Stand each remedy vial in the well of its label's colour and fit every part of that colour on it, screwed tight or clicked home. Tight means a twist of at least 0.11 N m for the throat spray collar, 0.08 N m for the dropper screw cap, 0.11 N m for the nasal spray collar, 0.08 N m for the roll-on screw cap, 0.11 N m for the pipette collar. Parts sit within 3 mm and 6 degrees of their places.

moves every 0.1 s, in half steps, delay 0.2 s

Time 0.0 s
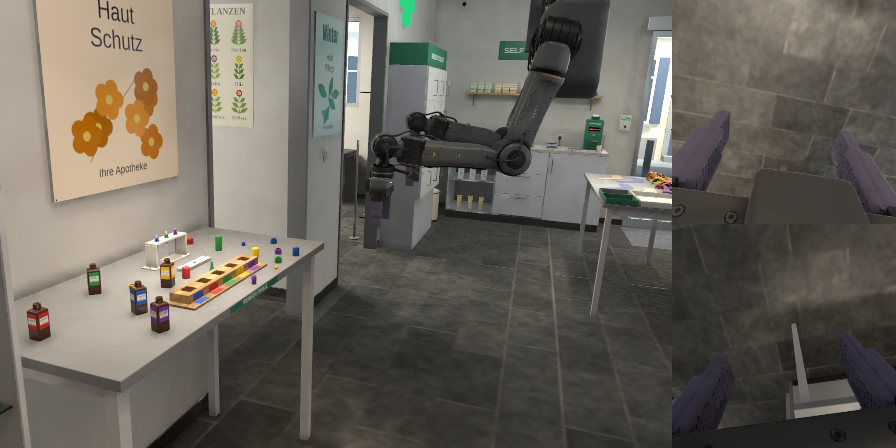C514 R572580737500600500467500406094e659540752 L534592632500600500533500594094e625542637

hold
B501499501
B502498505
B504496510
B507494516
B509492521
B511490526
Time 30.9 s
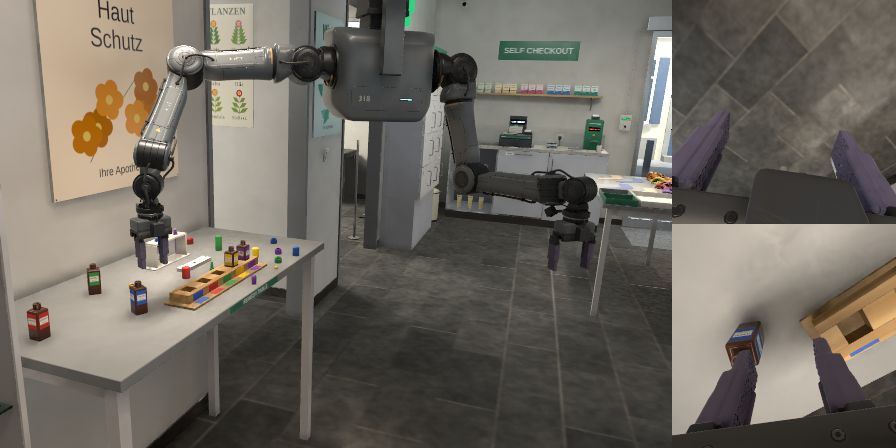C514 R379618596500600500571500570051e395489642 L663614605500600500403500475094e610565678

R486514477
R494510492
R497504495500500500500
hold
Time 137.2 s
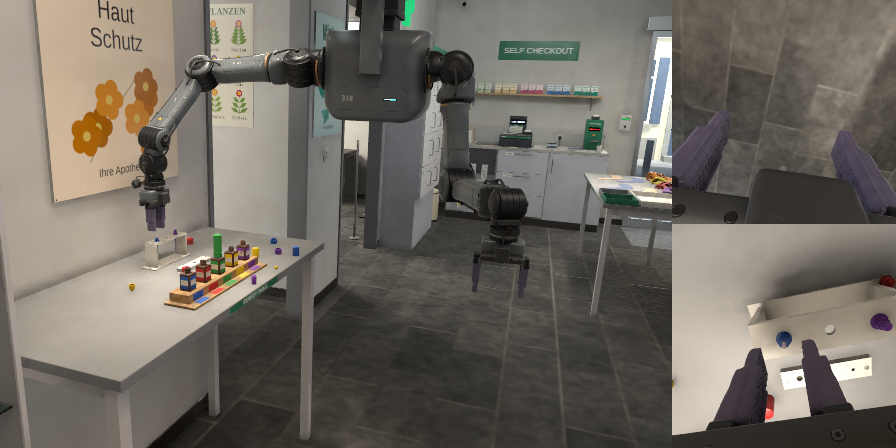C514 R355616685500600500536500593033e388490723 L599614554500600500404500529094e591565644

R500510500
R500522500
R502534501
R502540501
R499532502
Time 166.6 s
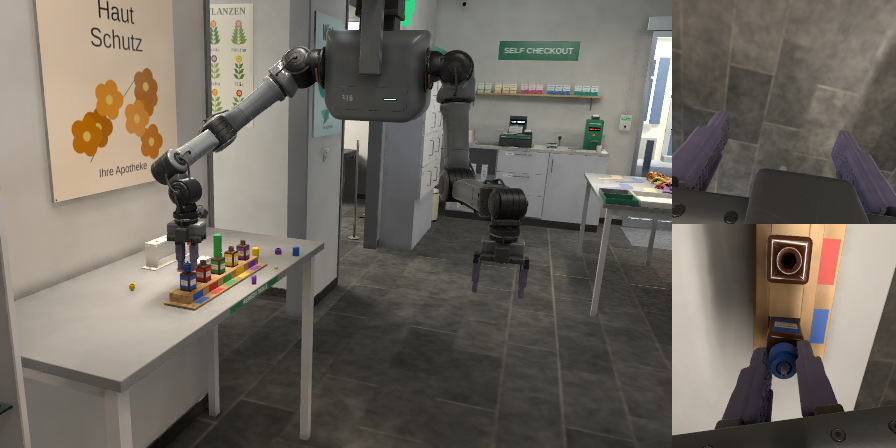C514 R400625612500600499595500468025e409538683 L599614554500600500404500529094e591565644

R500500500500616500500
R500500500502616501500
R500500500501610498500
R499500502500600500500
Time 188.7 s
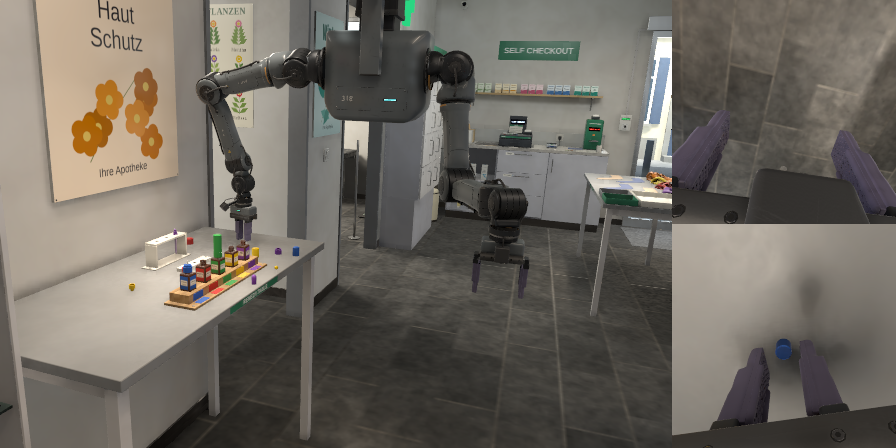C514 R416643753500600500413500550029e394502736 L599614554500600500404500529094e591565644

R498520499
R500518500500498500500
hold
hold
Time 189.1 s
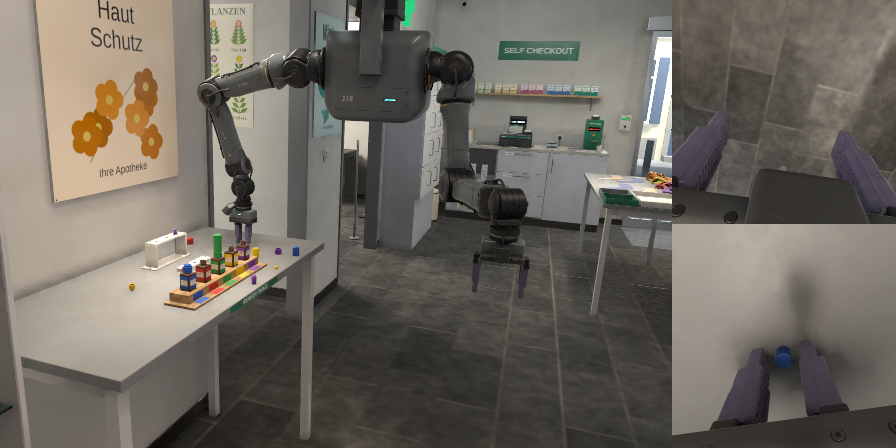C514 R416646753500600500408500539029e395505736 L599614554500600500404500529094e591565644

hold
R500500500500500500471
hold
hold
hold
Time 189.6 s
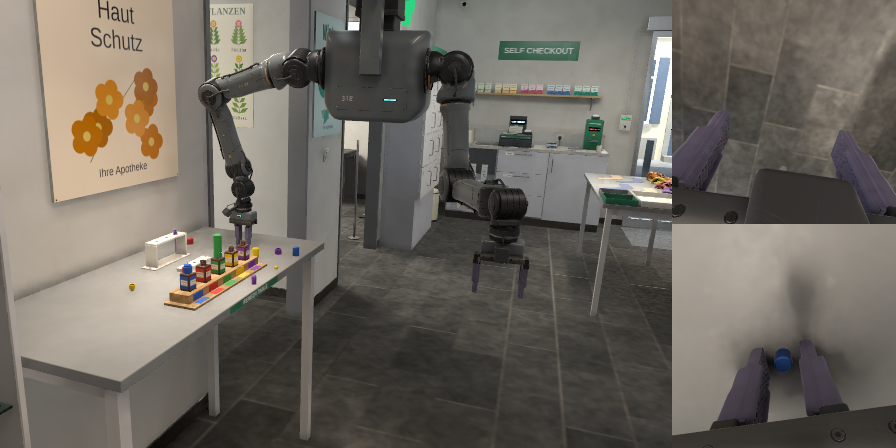C514 R416647753500600500408500539029e395506736 L599614554500600500404500529094e591565644

hold
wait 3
Re498500493
hold
Re497504489
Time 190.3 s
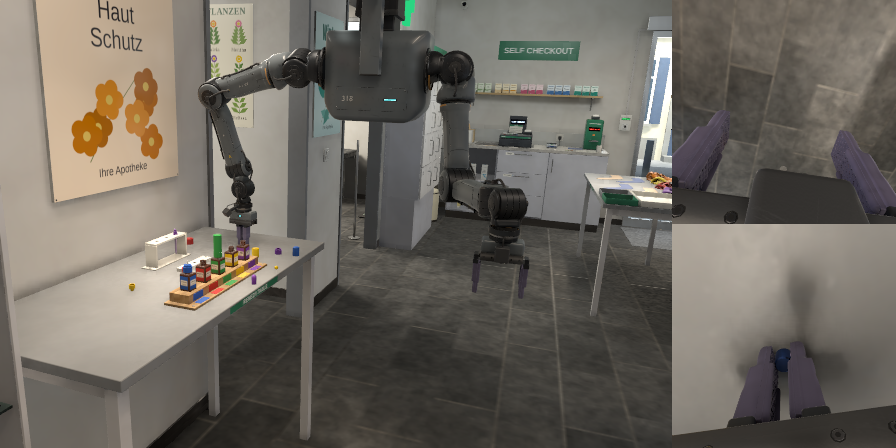C514 R416647753500600500408500539014e395506736 L599614554500600500404500529094e591565644

hold
Re497504489
hold
hold
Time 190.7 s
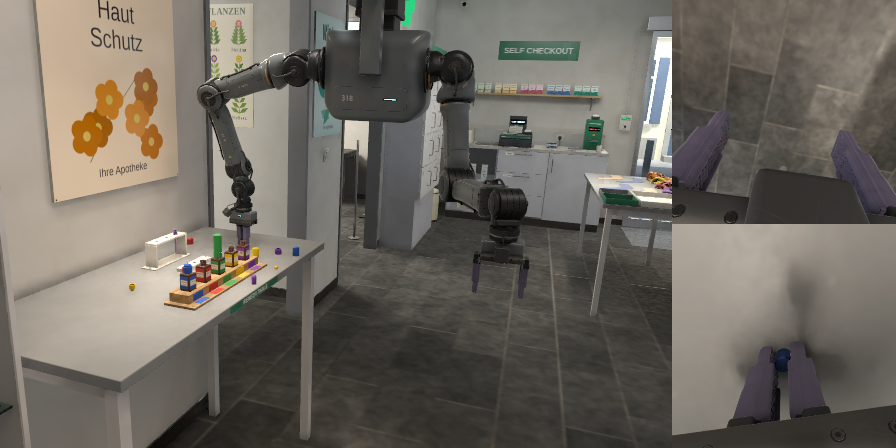C514 R416647752500600500408500539014e395507734 L599614554500600500404500529094e591565644

R499500502
hold
hold
R500490494
R499480483
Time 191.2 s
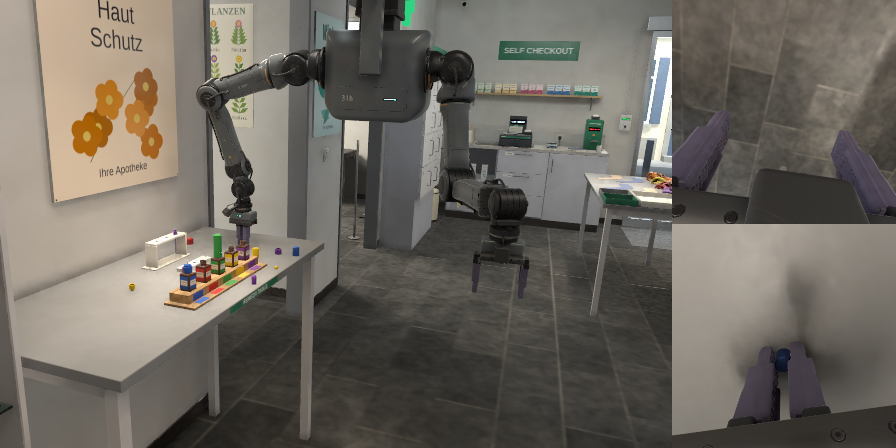C514 R416647753500600500408500539014e394507733 L599615554500600500404500529094e591565644

R495472461
R493468438
R490464418
R490462405
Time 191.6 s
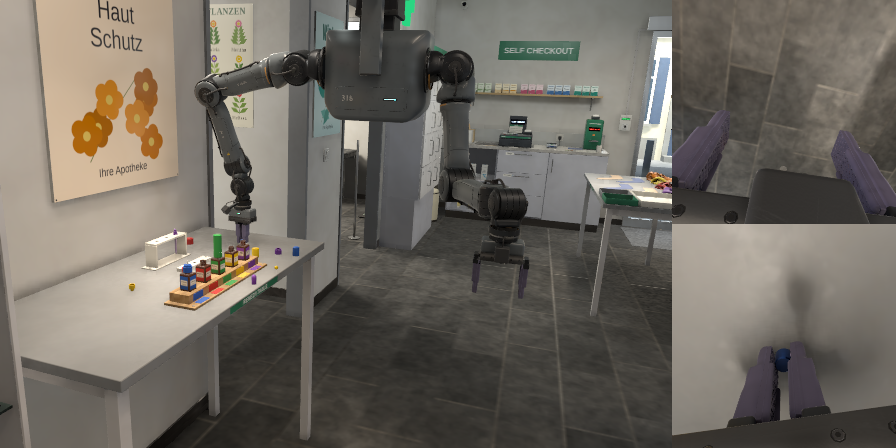C514 R415642747500600500408500539014e392500732 L599615554500600500404500529094e591565644

R488462403
R490464404
R489464401
R489464401
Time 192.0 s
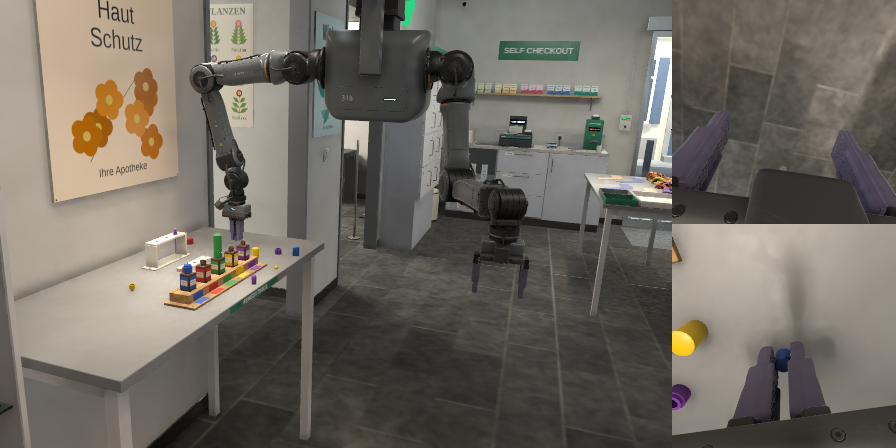C514 R413635729500600500408500539014e390493730 L599614554500600500404500529094e591565644

R488462403
R490464404
R489464401
R489464401
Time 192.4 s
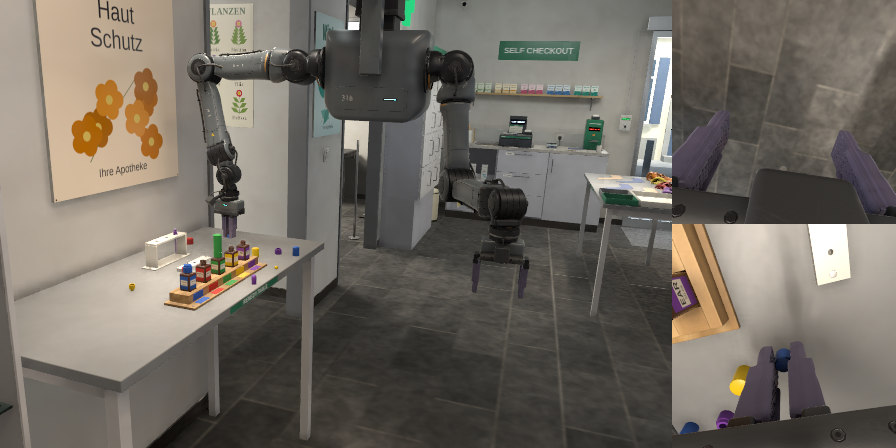C514 R411627707500600500408500539014e389487728 L599614554500600500404500529094e591565644

R489462401
R489462401
R489464401
R488464403
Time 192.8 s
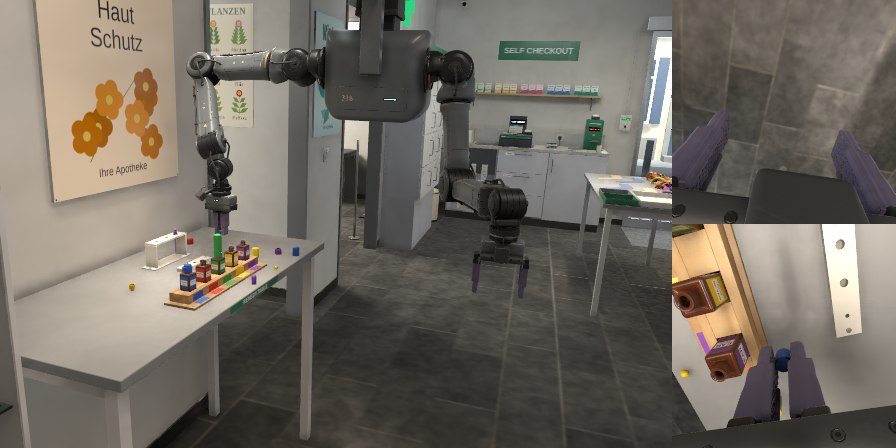C514 R408618685500600500408500539014e388488726 L599614554500600500404500529094e591565644

R488464403
R489466401
R490476399
R490486397e504554435
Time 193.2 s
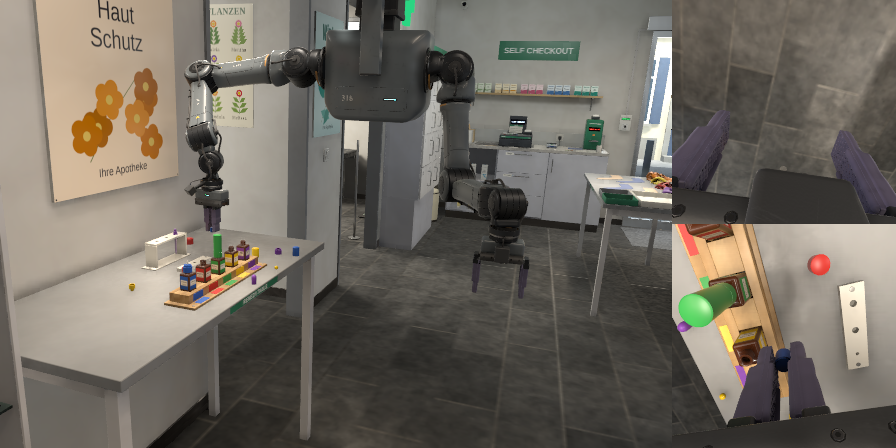C514 R406610663500600500408500539014e388496720 L599615554500600500404500529094e591565644

R490500397
R486512396
R488520397
R490522399
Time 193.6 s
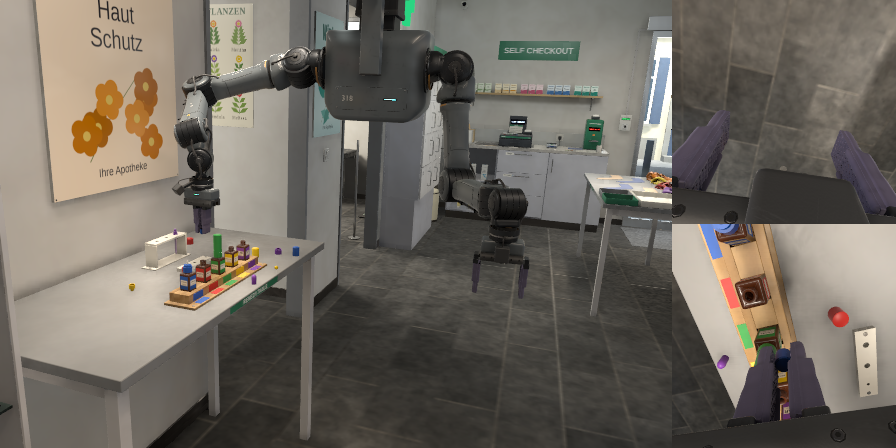C514 R403607641500600500408500539014e389508706 L599615554500600500404500529094e591565644

R491524410
R491524424
R494522450
R496520476
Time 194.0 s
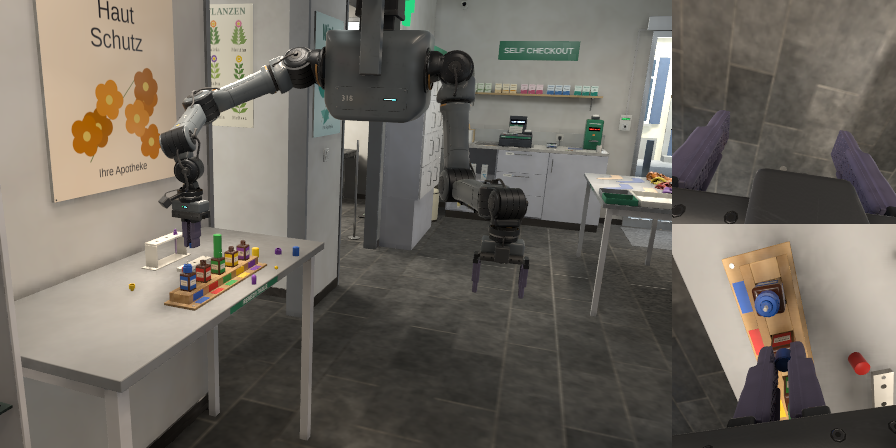C514 R401612619501600501408500539014e395518687 L599614554500600500404500529094e591565644

R498512493
hold
hold
hold
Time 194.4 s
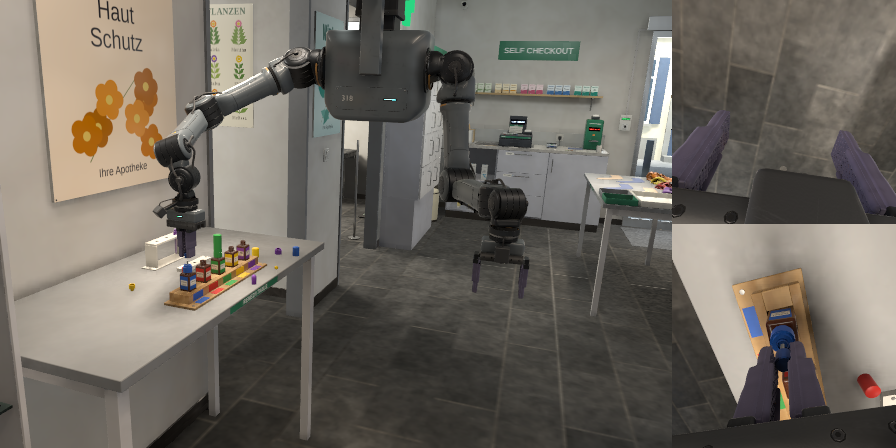C514 R400616612500600500408500539014e398521680 L599615554500600500404500529094e591565644

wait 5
R501502498
R501504498
R501508498
R500512500
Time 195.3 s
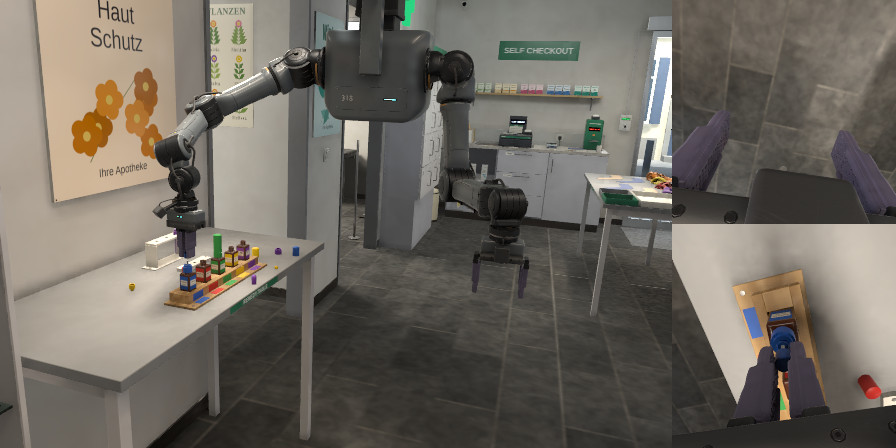C514 R400616612500600500408500539014e398521680 L599614554500600500404500529094e591565644

R500516500
R500516500
R500516500
R501516502
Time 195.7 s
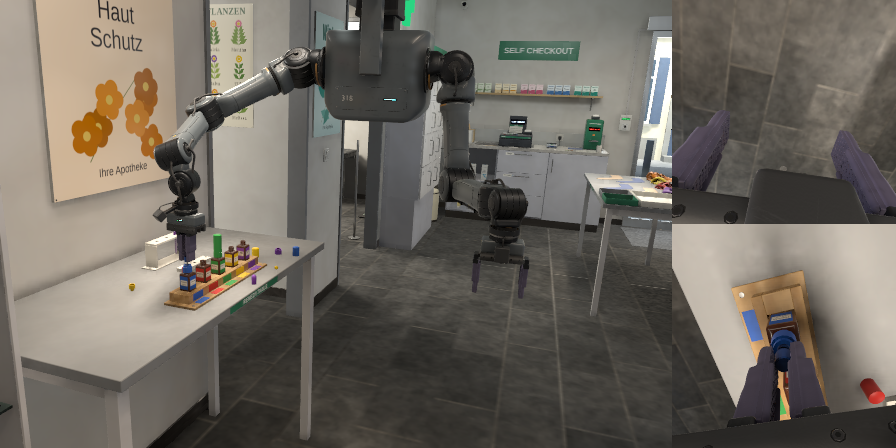C514 R400618612500600500408500539014e399522679 L599614554500600500404500529094e591565644

R501514502
hold
hold
R503506503
R503502503500500500514
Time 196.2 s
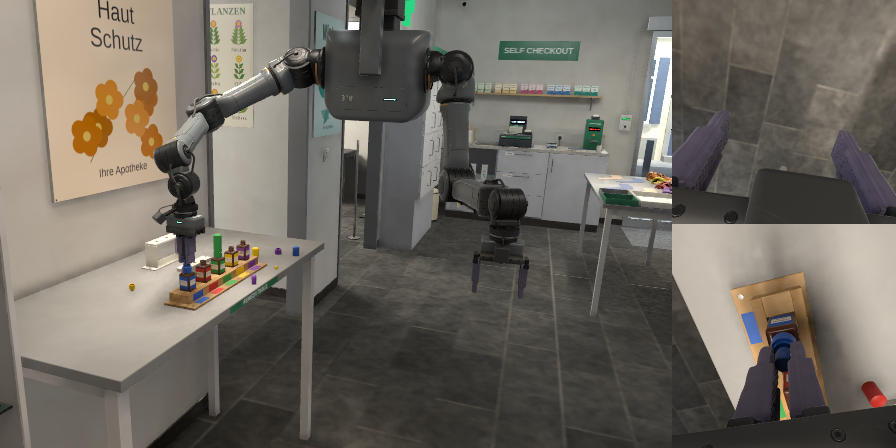C514 R400620611500600500408500539014e399523679 L599615554500600500404500529094e591565644

R501502502500500500511
hold
hold
hold
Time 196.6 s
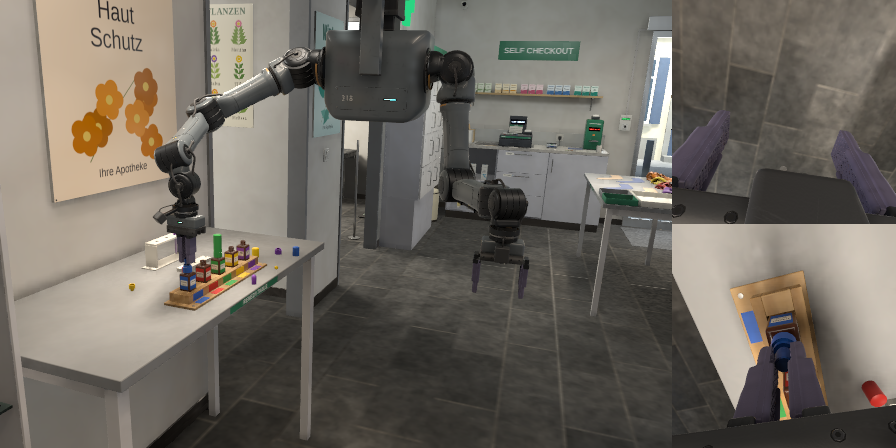C514 R400620612500600500408500539014e399523679 L599614554500600500404500529094e591565644

hold
R500498500500500500515
R502488501
R505476506
R514464525
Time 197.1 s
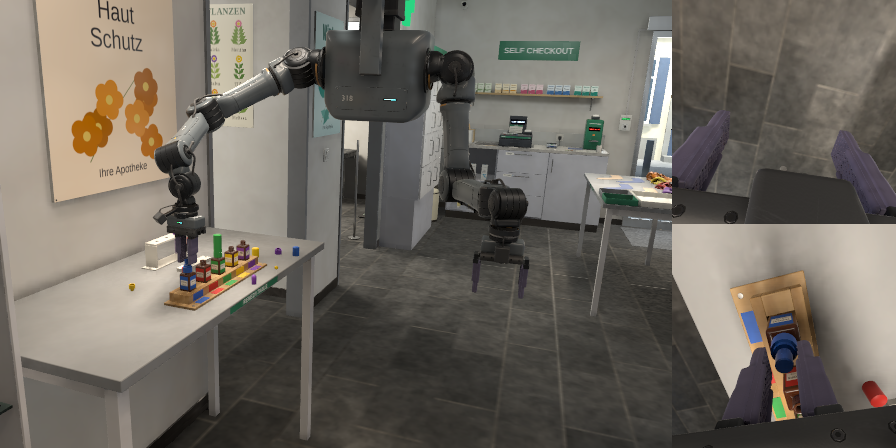C514 R400619612500600500408500539025e399522679 L599614554500600500404500529094e591565644

R527458550
R542464572
R550472585
R554476588
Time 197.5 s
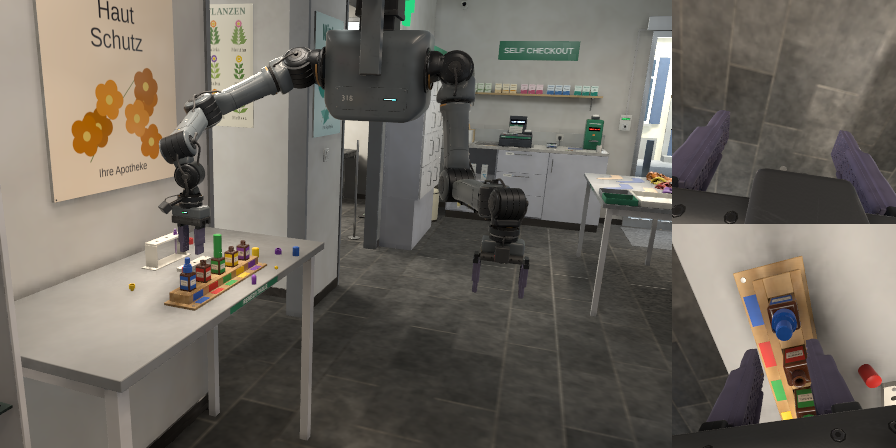C514 R403612617500600500408500539040e396519686 L599614554500600500404500529094e591565644

R553480590
R554488593
R556498593
R555508591
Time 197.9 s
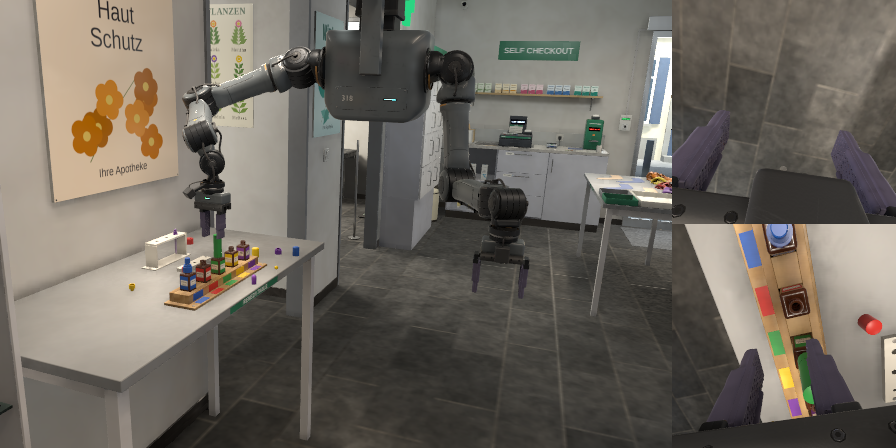C514 R415607636499600500408499539040e391513701 L599614554500600500404500529094e591565644

R553516590
R553524590
R554528588
R554530588
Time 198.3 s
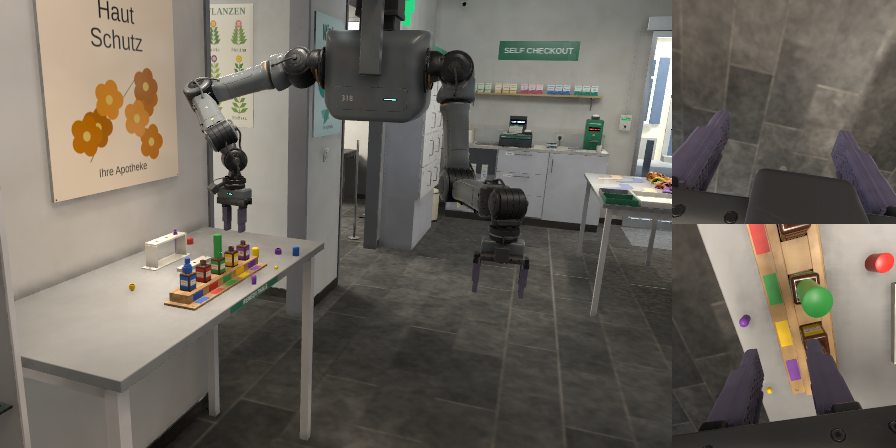C514 R427608657499600500408500539040e389507712 L599614554500600500404500529094e591565644

R554532588
R552532588
R552532588
R554532588
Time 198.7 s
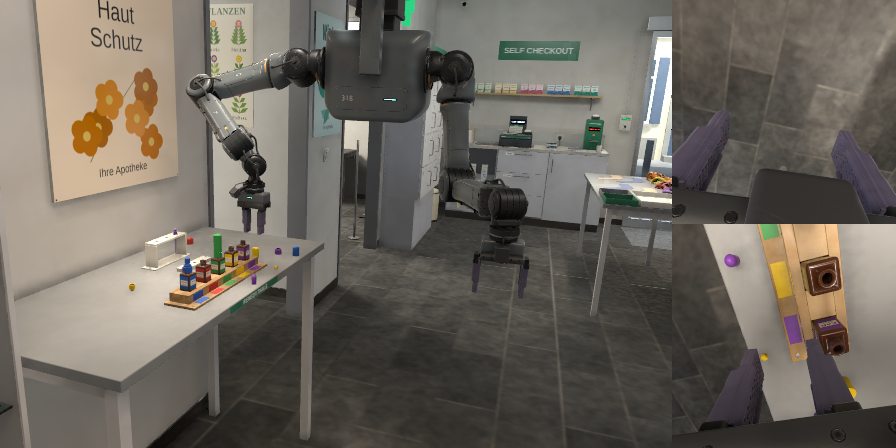C514 R439615676500600500408500539040e390505719 L599614554500600500404500529094e591565644

R554532588
R552530588
R552530586
R552532588
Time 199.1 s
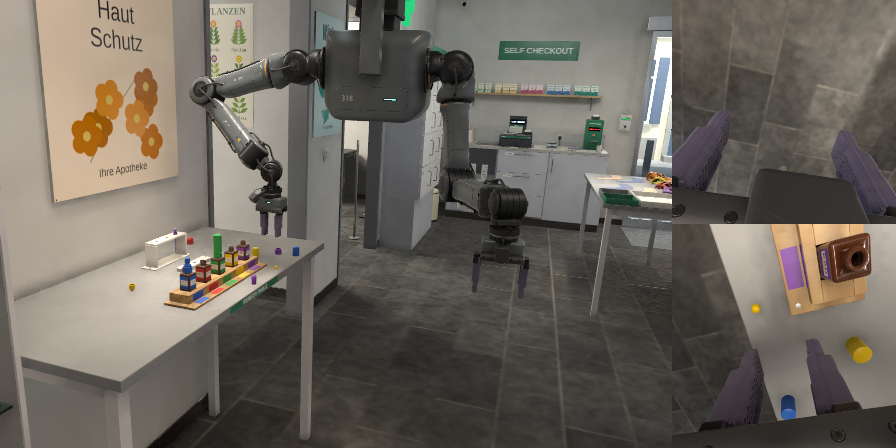C514 R451622696500600500408500539040e392507725 L599614554500600500404500529094e591565644

R550532585e524544524
R544532577
R538532563
R526528541
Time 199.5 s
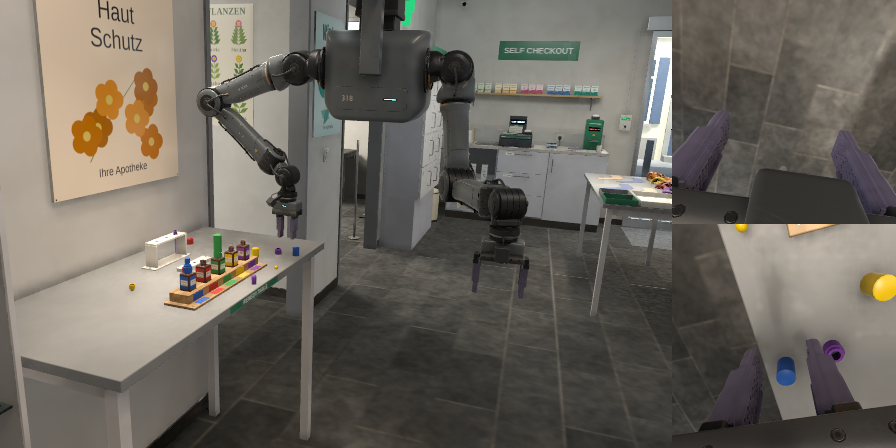C514 R463630718500600501408500539040e398517732 L599615554500600500404500529094e591565644

R513522520
R505512506
hold
hold
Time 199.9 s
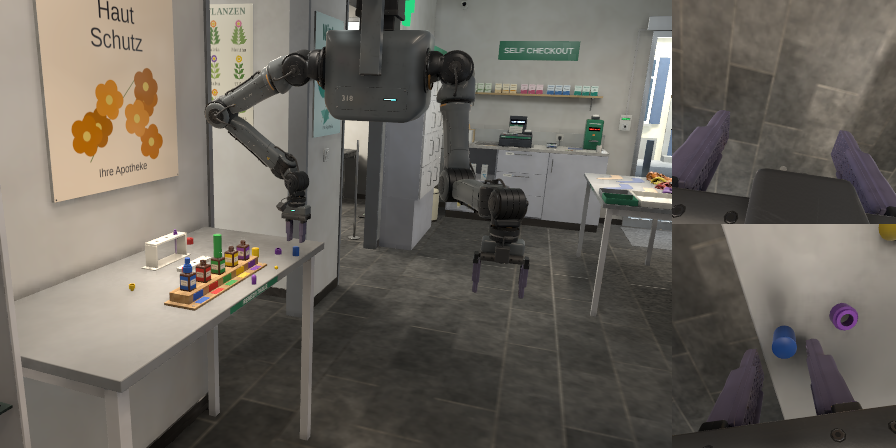C514 R468635726500600500408500539040e401522735 L599614554500600500404500529094e591565644

hold
hold
R498510499
R498524499
R501538498
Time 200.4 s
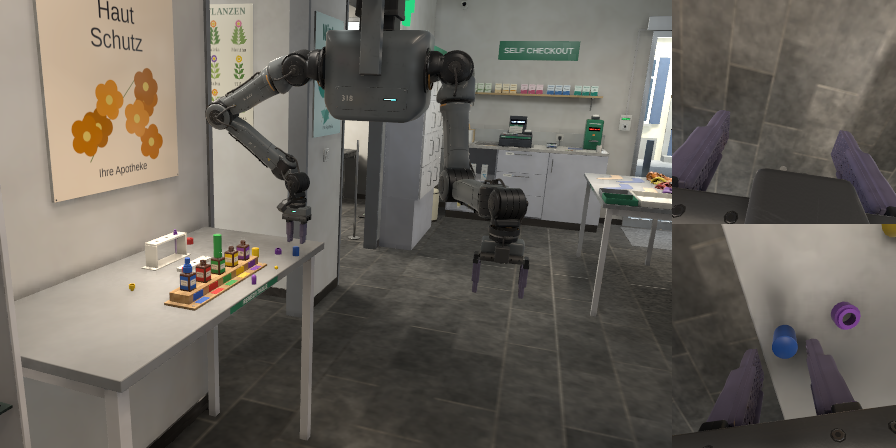C514 R468636726500600500408500539040e401523735 L599614554500600500404500529094e591565644

R501546498
R498536499
R498520499
R500510500
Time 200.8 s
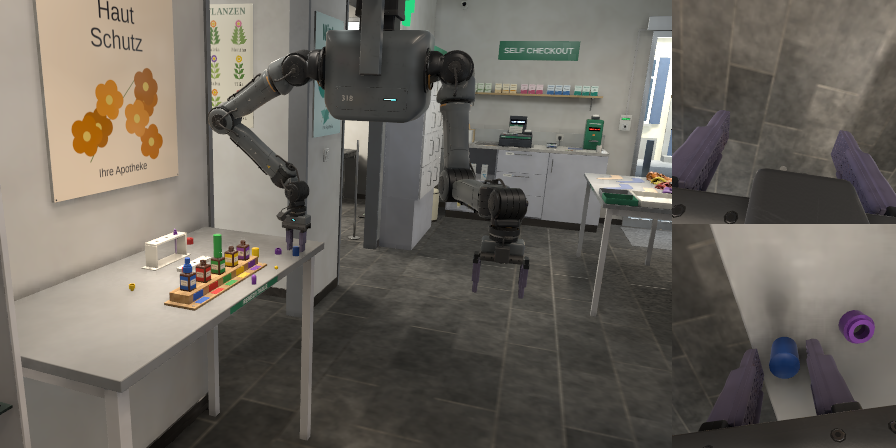C514 R468644726500600500408500539040e404527734 L599614554500600500404500529094e591565644

hold
R500500500
R498498501500500500460
hold
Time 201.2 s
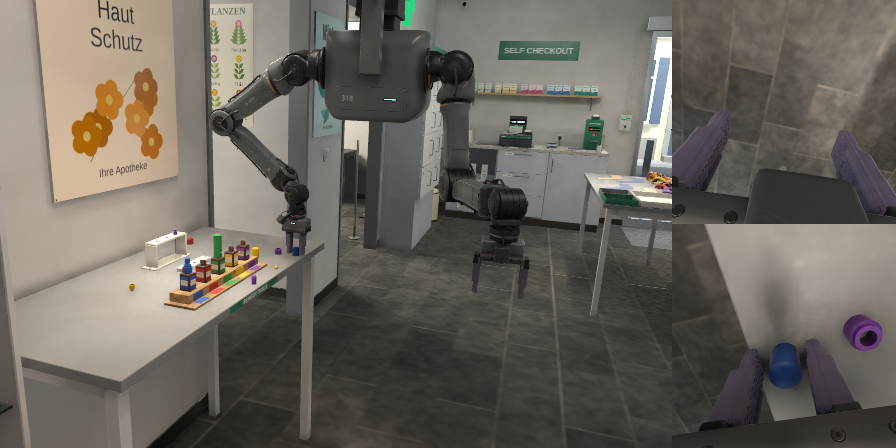C514 R468646726500600500408500539040e405528734 L599614554500600500404500529094e591565644

hold
hold
hold
hold
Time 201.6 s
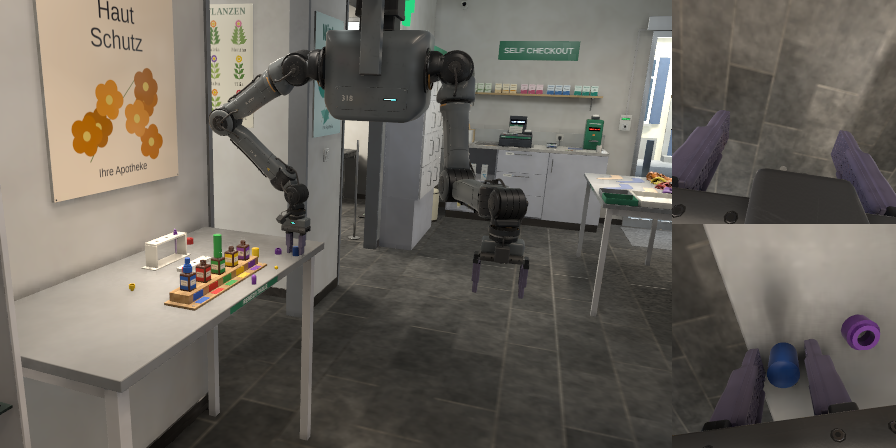C514 R468646726500600500408500539030e404528734 L599614554500600500404500529094e591565644

hold
hold
R500488500
R499474496
R489456480
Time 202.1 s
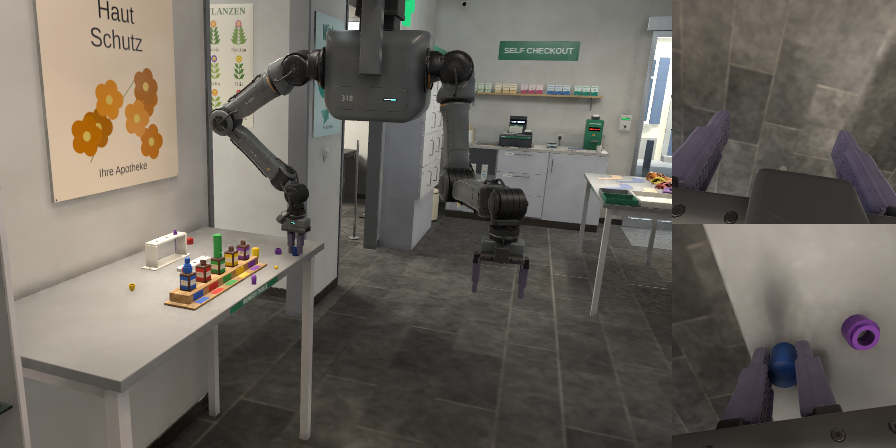C514 R468645726500600500408500539024e404528734 L599614554500600500404500529094e591565644

R476444462
R461444439
R454452420
R450456413
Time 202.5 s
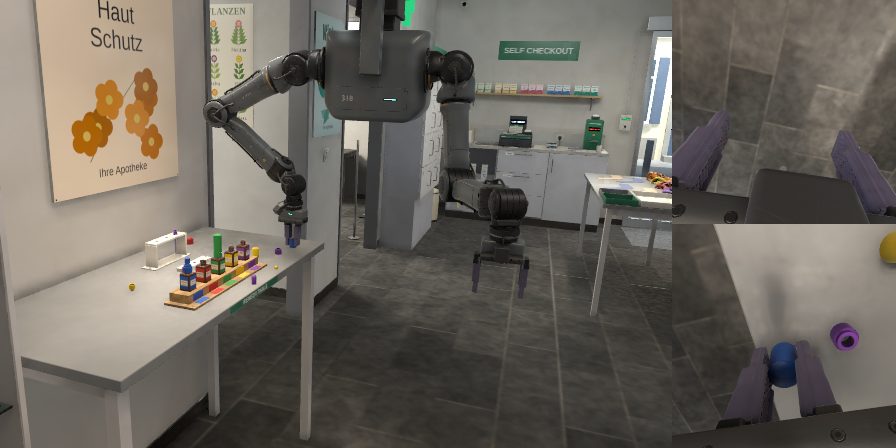C514 R463634718500600500408500539024e398518732 L599615554500600500404500529094e591565644

R450456413
R448456414
R448458414
R448458414
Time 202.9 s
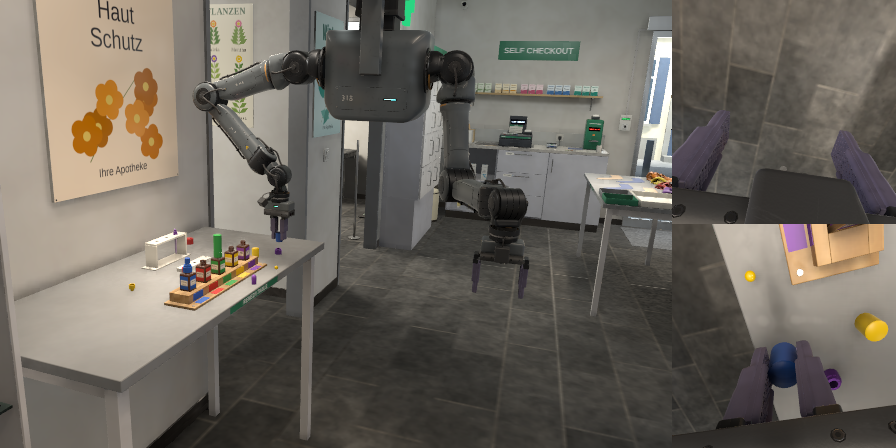C514 R453625701500600499408500539024e393510727 L599614554500600500404500529094e591565644

R447456416
R447456416
R448456414
R450458415
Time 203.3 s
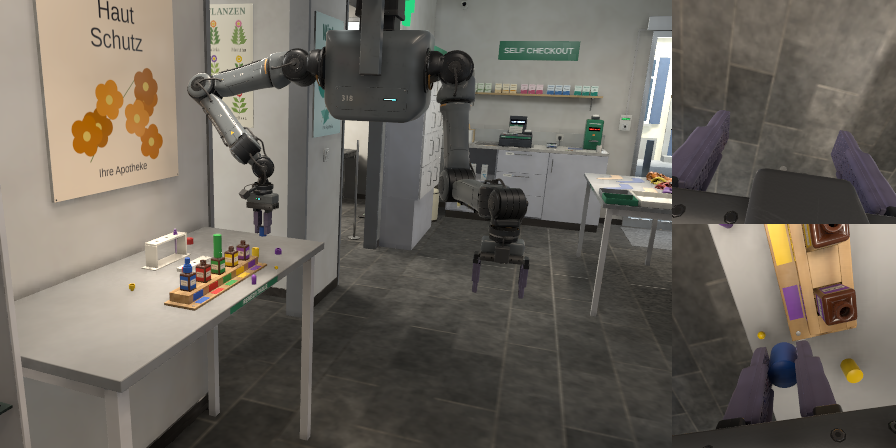C514 R442615681500600499408500539024e390504722 L599614554500600500404500529094e591565644

R448458414
R448458414
R450458413
R449466410
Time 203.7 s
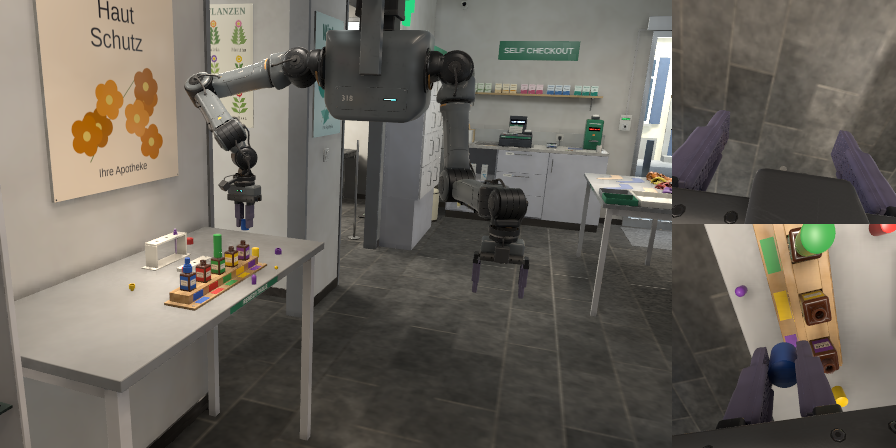C514 R428604660500600500408500539024e389504714 L599614554500600500404500529094e591565644

R445476409
R445492409e505518441
R446508407e503508430
R446518405e506506427
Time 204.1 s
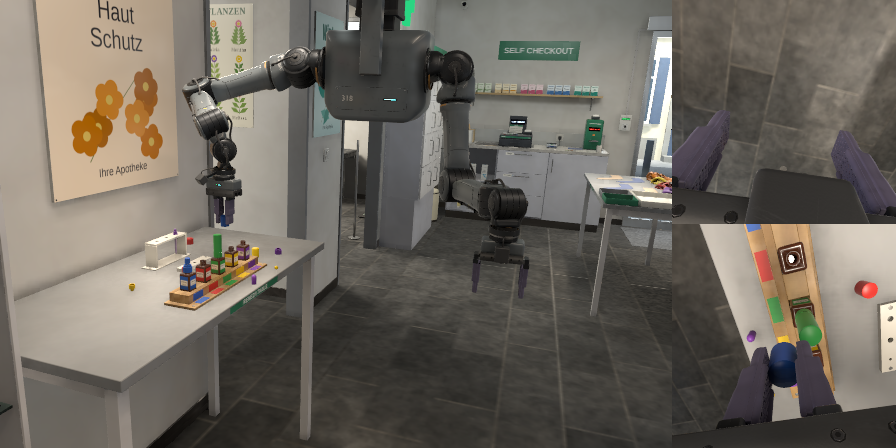C514 R418599642500600500408500539024e389508707 L599614554500600500404500529094e591565644

R446524407e511508424
R446528412e517514426
R452534420e522518429
R468548445e523524448
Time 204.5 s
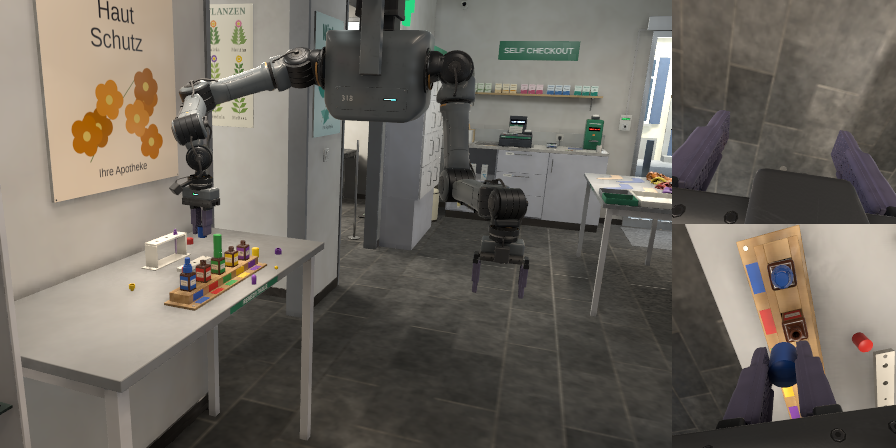C514 R405604620501600500408500539024e392511687 L599615554500600500404500529094e591565644

R481556472
R493550494
R498536499
R500518500
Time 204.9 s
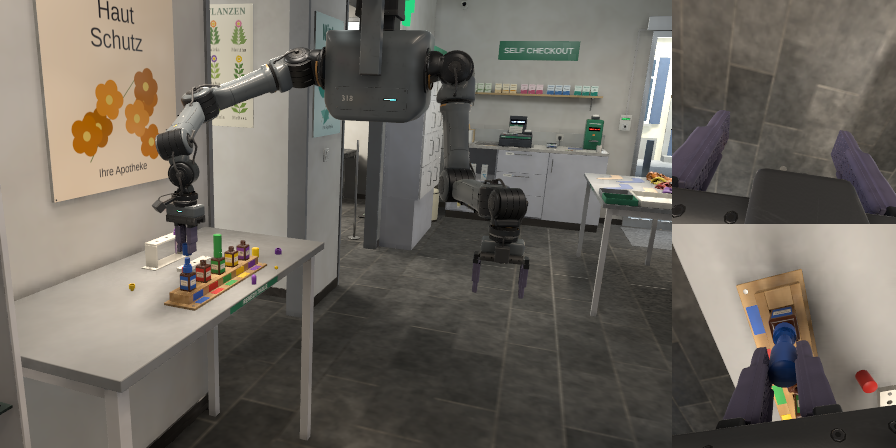C514 R400613612500600501408500539024e396515679 L599614554500600500404500529094e591565644

hold
hold
hold
hold
hold
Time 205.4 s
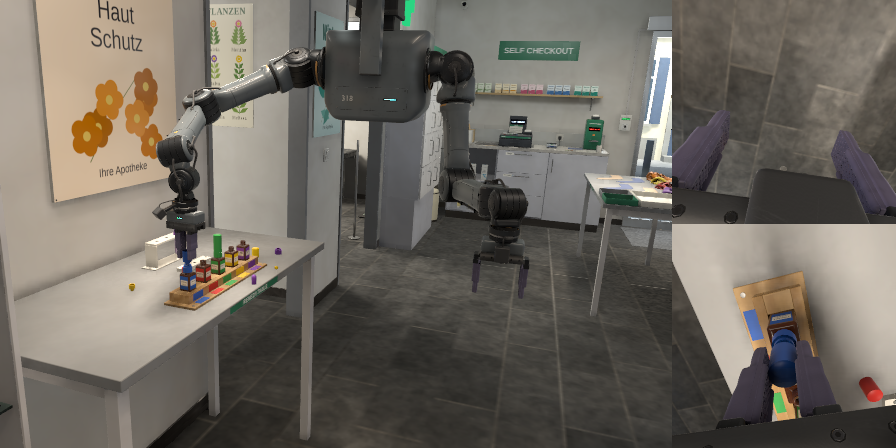C514 R400617611500600500408500539024e397517678 L599614554500600500404500529094e591565644

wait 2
R500504500
R500506500
R500508500
R500510500
R500514500
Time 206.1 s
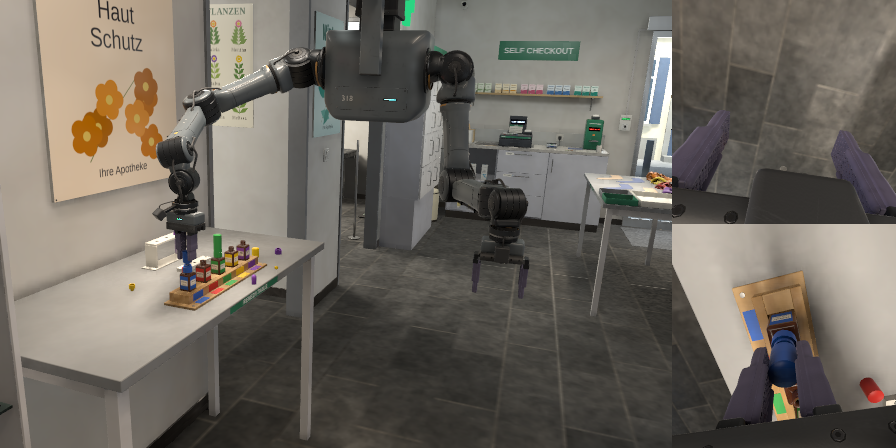C514 R400618611500600500408500539024e397517678 L599614554500600500404500529094e591565644

R500518500
R501516498
R500512500
R499512502
